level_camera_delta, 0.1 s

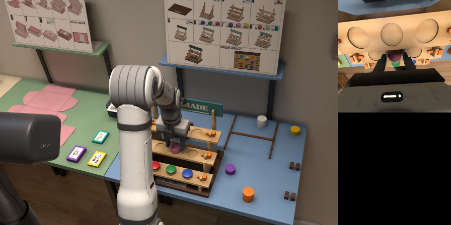R -78 953 903, 0 100 0, 93 0 -36, 47. Base. Camera 1090, -7 66 75, 99 11 0

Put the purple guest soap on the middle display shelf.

R514479494503495498500 B500500500
